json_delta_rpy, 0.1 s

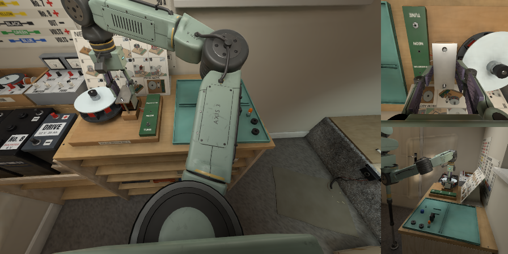R 684 229 147, -1 0 -100, -1 100 0, 49. Base. Head -3 52. Camera 231 -4 468, 62 -4 -78, -6 -100 0

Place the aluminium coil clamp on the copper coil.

{"arm": {"grip": 0.31}}
